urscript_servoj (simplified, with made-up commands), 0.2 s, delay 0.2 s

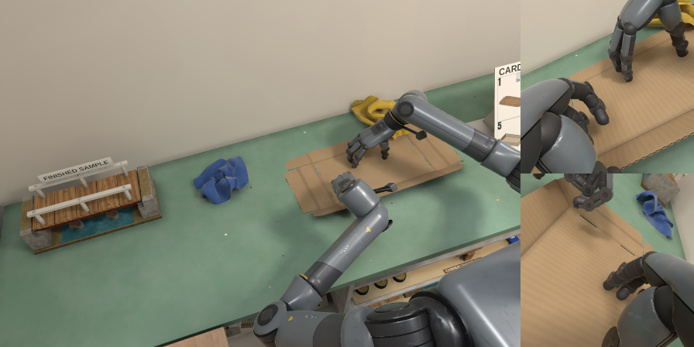R joints 46 34 -33 75 80 -74 -51, 646 -124 16, 2 2 -100, 18 98 2, 88, tips 17 -6 124, 28 99 125, 6 99 124, -17 99 121. L joints 30 38 -54 119 16 -73 74, 525 7 35, 1 -26 -97, -100 5 -3, 29, tips 17 -15 108, 27 -78 109, 6 -44 75, -13 -40 67. Torso joints 655. Camera -50 464 1027, 60 -19 -77, -38 -92 -7
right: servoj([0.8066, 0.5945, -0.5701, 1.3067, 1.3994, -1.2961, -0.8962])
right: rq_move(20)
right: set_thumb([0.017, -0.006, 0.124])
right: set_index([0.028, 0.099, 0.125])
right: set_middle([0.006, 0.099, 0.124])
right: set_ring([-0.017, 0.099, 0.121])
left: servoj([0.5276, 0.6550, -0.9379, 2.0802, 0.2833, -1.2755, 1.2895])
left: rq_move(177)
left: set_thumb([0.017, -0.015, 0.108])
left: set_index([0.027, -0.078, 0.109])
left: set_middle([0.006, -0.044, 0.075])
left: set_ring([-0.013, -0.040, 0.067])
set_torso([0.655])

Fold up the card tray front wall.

right: servoj([0.8093, 0.5796, -0.5864, 1.2701, 1.3979, -1.2982, -0.9127])
right: rq_move(58)
right: set_thumb([0.018, -0.002, 0.124])
right: set_middle([0.006, 0.100, 0.125])
left: servoj([0.5113, 0.6374, -0.9580, 2.0156, 0.2584, -1.2167, 1.2838])
